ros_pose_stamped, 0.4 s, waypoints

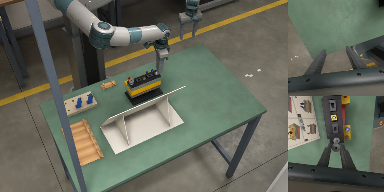R 571 71 171, 0 0 -100, -90 44 0, 29. L 490 374 187, 0 0 -100, -41 -91 0, 68. Base. Camera 1497 -880 1506, -48 43 -77, 65 76 2
right_pose: {position: {x: 0.5706, y: 0.0708, z: 0.1713}, orientation: {x: -0.527, y: 0.850, z: 0.000, w: 0.002}}
right_gripper: {position: 0.0291}
left_pose: {position: {x: 0.4900, y: 0.3741, z: 0.1872}, orientation: {x: 0.978, y: -0.208, z: 0.000, w: 0.002}}
left_gripper: {position: 0.0680}
base: {forward: 0.0000, left: 0.0000, turn_left: 0.000}

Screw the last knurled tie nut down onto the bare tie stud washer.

right_pose: {position: {x: 0.5643, y: 0.0573, z: 0.1690}, orientation: {x: -0.531, y: 0.847, z: 0.003, w: -0.002}}
right_gripper: {position: 0.0004}
left_pose: {position: {x: 0.4899, y: 0.3740, z: 0.1872}, orientation: {x: 0.978, y: -0.208, z: 0.000, w: 0.002}}
